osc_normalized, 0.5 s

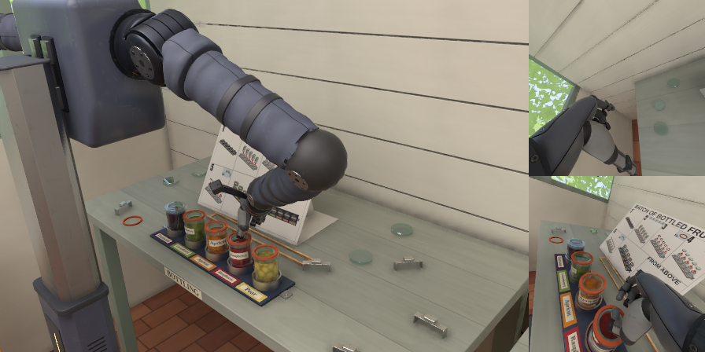R 272 -130 93, -14 31 -94, 72 69 12, 6, tips 18 32 106, 18 62 108, 6 43 74, -10 40 66, -21 39 59. L 370 471 322, 0 0 -100, -91 -42 0, 72, tips 15 12 123, 16 -106 124, 6 -44 76, -10 -40 66, -21 -39 60. Base. Camera -391 -964 700, 62 68 -40, 72 -69 -6

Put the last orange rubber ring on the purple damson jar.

[0.074, -0.269, 0.306, -0.061, -0.024, -0.264, 0.87, 0.000, 0.000, 0.000, 0.000, 0.000, 0.000, 0.000, 0.000, 0.000, 0.000, 0.000, 0.000, 0.000, 0.000, 0.000, -0.023, -0.024, -0.465, 0.007, -0.033, -0.185, 0.11, 0.000, -0.124, -0.031, 0.001, 0.134, -0.037, 0.000, 0.000, 0.000, 0.000, 0.000, 0.000, 0.000, 0.000, 0.000, 0.000, 0.000, 0.000]
